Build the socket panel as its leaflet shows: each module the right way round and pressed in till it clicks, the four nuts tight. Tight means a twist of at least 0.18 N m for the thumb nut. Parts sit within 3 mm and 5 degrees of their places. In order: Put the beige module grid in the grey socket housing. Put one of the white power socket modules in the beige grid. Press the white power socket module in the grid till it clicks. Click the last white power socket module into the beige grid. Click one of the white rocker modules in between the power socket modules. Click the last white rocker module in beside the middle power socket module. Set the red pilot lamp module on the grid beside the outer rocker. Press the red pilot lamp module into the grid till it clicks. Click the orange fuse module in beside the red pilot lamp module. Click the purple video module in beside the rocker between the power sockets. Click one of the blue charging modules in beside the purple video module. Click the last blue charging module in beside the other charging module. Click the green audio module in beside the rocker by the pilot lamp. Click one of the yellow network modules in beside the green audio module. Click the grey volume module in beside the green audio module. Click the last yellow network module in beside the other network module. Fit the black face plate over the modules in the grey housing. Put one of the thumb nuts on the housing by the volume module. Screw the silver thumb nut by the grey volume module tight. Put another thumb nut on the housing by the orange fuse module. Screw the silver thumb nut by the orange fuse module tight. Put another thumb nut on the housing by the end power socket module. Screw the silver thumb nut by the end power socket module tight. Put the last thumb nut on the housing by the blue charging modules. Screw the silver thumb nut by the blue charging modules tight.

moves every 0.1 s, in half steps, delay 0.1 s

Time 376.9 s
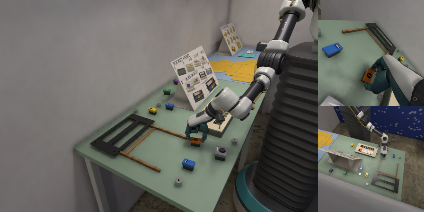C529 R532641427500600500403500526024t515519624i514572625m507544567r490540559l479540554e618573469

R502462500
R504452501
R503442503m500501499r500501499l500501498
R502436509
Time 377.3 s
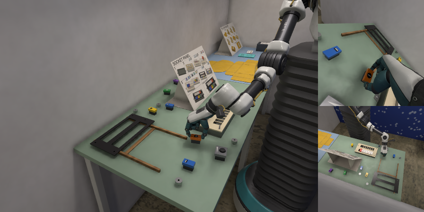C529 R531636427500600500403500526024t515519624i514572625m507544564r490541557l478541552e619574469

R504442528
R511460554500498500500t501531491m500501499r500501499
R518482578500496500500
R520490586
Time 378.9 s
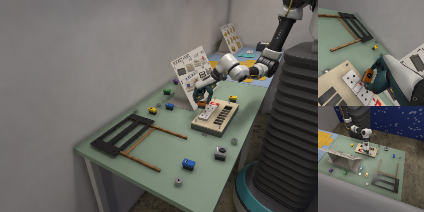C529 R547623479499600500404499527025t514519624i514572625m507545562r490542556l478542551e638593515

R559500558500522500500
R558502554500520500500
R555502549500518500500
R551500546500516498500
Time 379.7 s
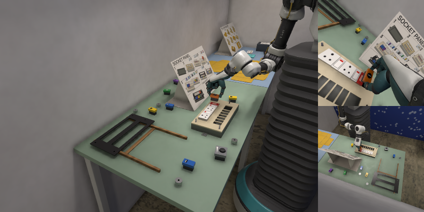C529 R568624499500600500414500551025t514519624i514572625m507545562r490542556l478542551e654593533

R517520516
R509524506
R504522501
R500518498
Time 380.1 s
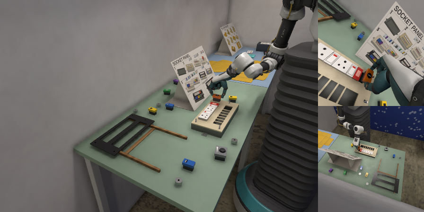C529 R572628503500600500416500554025t514519624i514572625m507545562r490542556l478542551e658591536

R500512500
hold
hold
hold
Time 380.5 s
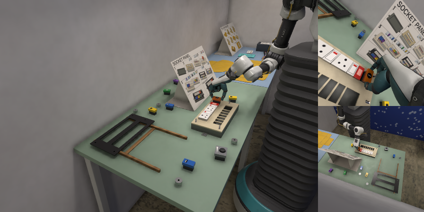C529 R572631504500600500416500554025t514519624i514572625m507545562r490542556l478542551e658591537

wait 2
R499498496
hold
R499498496
hold
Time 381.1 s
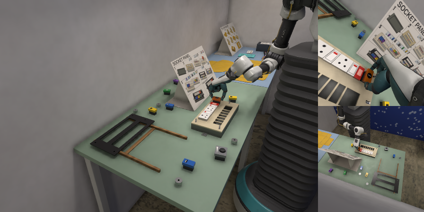C529 R572631503500600500416500554025t514519624i514572625m507545562r490542556l478542551e658591536

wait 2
R501498496500502500500
R499500496
R498502498498502502500
R497502497
R498500500498500500500
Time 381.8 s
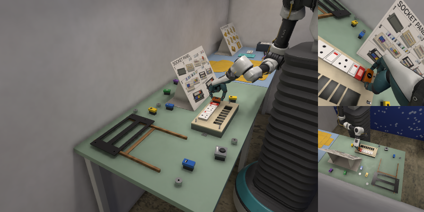C529 R571631503499600499417500555025t514519624i514572625m507545562r490542556l478542551e658592536

hold
hold
hold
R500498498
R498502498
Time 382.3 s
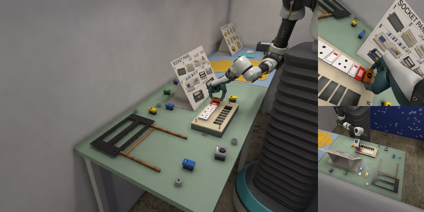C529 R571632503499600498417500555025t514519624i514572625m507545562r490542556l478542551e658591537

R498504498
R499504496
R501504496
R500506498
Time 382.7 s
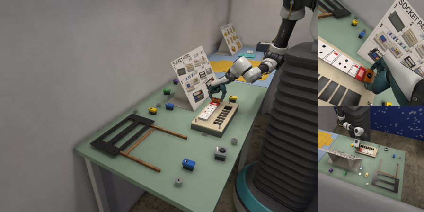C529 R571633503500600498417500555025t513519624i514572625m507545562r490542556l478542551e658591536

R500506498
R500504498
R500506498
R500508498
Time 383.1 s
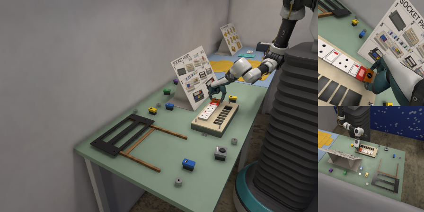C529 R571634503499600498417500555025t513519624i514572625m507545562r490542556l478542551e658591536

R502508498t504531491
R502508498
R500506498
hold
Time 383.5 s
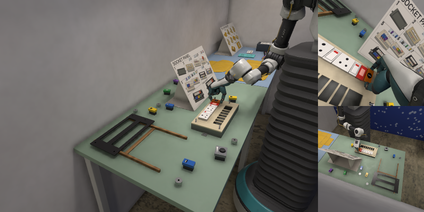C529 R571635503499600498417500555025t514519624i514572625m507545562r490542556l478542551e658591536

hold
hold
R501502496
R501504496
hold
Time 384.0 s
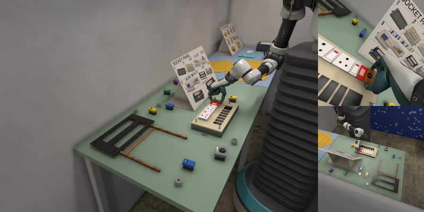C529 R571636503499600498417500555025t514519624i514572625m507545562r490542556l478542551e658591536

R500506498
hold
R500508498
R501508496
R501510496
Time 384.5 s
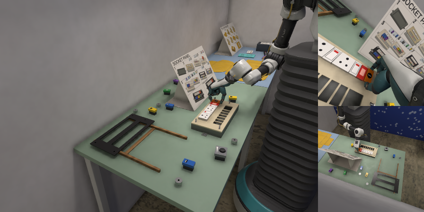C529 R571636503499600498416500555025t514519624i514572625m507545562r490542556l478542551e658591536

hold
R500510498
R500510498
R500510498
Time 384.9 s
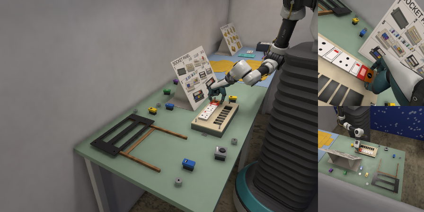C529 R571637503499600498416500555025t514519624i514572625m507545562r490542556l478542551e658592536

R500510498
R500510498
R500510498
R500512498
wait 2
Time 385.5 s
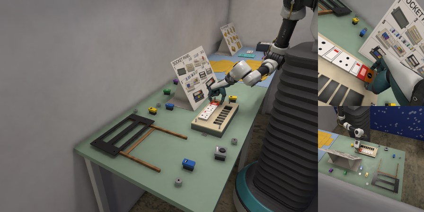C529 R571637503499600498416500555025t513519624i514572625m507545562r490542556l478542551e658592536

hold
R500508498
R500504498
R501500496
R501498496
hold
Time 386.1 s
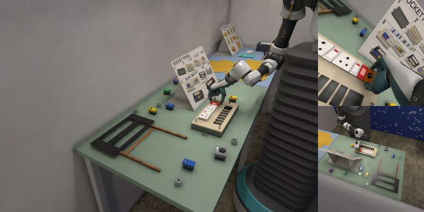C529 R571637503499600498416500555025t514519624i514572625m507545562r490542556l478542551e658592536

hold
Rt503524494i504478494
Rt501508499i501492499
Rt500499500i500501500
Rt500497500i500503500
Rt500495500i500504500
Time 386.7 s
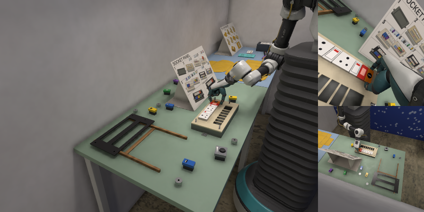C529 R571637503499600498417500555027t513517624i514574625m507545562r490542556l478542551e659592536

Rt501494500i501506500m500499505r500500503l500498504
Rt501496500i501507500m500498507r500499504l500499503
Rt501499500i501506500m500499508r500498507l501498506
Ri501504500m500500506r500499504l500499502
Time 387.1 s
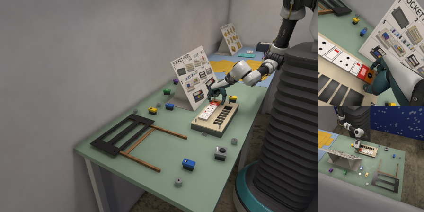C529 R571637503499600498417500555035t514512624i515581625m507544568r490542559l478541554e659592536

Rm500500505r500500504l500500502
Ri500501500r500500502l500500502
Ri500498500r500500502
Ri499497500r500500502
Rr500500502l500500502
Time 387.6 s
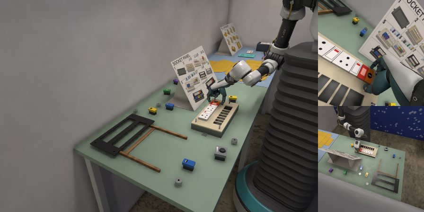C529 R571637503499600498417500555035t515513624i515582625m507544574r490541565l478540558e659592536

R500490498r500499501
R500478498i500498500
R500466498
R500458498
R498454498l501499500
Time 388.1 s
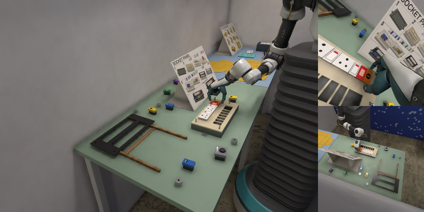C529 R571634503499600498417500555034t515513624i515580625m507544574r490540566l478540559e658591536

R498456498
R500468498
R502484498
hold
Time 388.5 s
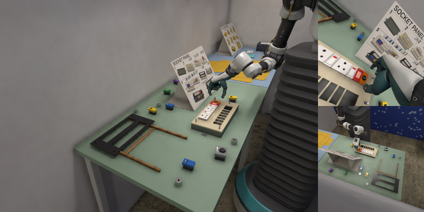C529 R571626503499600498417500555034t515513624i515580625m507544574r490540566l479539559e656591537

R500498498
hold
B500500501
B500496511
B501491527
B502487539
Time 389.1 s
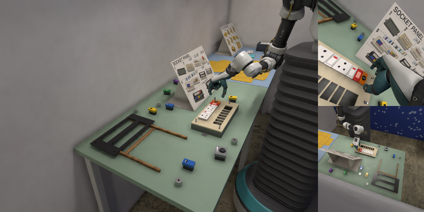C529 R571626502499600498416500554034t515513624i515580625m507544574r490540566l479539559e655591537

B502487540
B501490528
hold
hold
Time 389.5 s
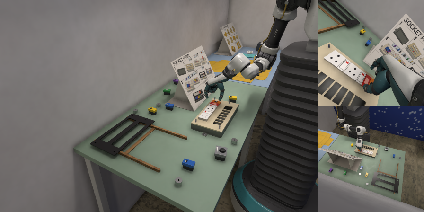C529 R564626494500600498411501545034t515513624i515580625m507544574r490540566l479539559e645591537

hold
hold
hold
hold
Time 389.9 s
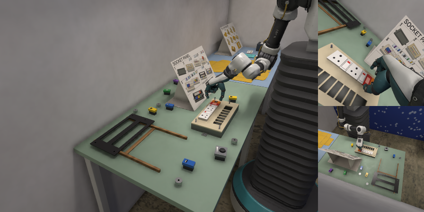C529 R565626493499600498411500545034t515513624i515580625m507544574r490540566l479539559e646591537

hold
hold
hold
R493494496502494498500t500503500i500498500
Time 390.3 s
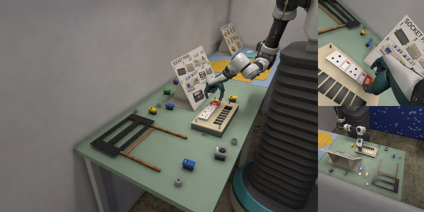C529 R564626494500600498411501545034t515513624i515580625m507544574r490540566l479539559e645591537

R482492496504488499500t501506500i501494500
R468490495509482498500t500502500i500499500
R461488493511478496500t501507499i501493499m500500499r500500499
R453484492513474495500t500499500i500502500m499500500r500501500
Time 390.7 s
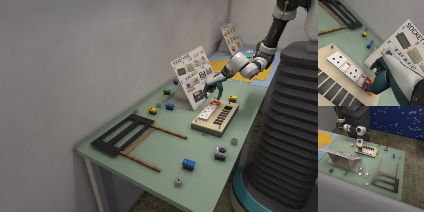C529 R562625493501600501408500539028t515517624i515576625m507544574r490540566l479539559e642591538

R450482493513470495500
R446480492513468495500m500500501r500500501
R446480492514468493500
R444478492514468493500
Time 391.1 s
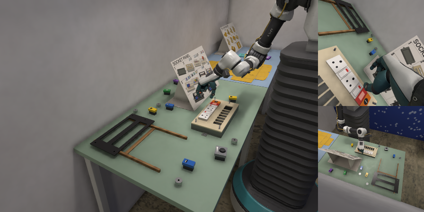C529 R552623493503599510402501521029t515516624i515578625m506544574r490540566l479539559e630589539

R442478493512468492500
R440478495512468492500
R436476494512468492500
R436474494510468492500
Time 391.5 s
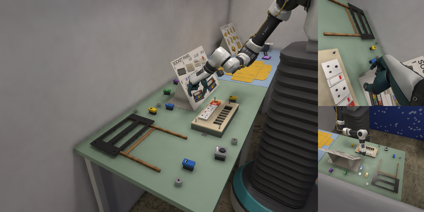C529 R541619492506598520400506500030t515516624i515578625m506544574r490540566l479539559e618585539

R436474494508468492500
R435472496506468491500
R433470499506466491500
R430468503504466491500
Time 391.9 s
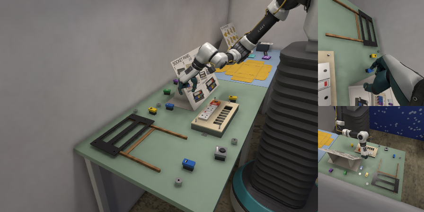C529 R528615492507596527403513479030t515516624i515578625m506544574r490540566l479539559e606579538

R427468506500466490500
R428466511498468491500
R431466515497468493500
R438468523497468495500
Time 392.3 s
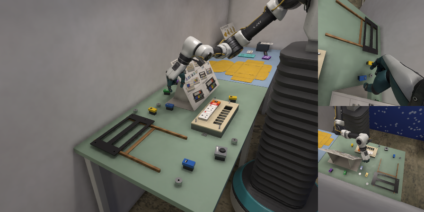C529 R514609493507595530412520458030t515516624i515578625m506544574r490540566l479539559e594571537

R443470528497470497500
R448470533494470499500
R451470536494472499500
R456470541494474501500
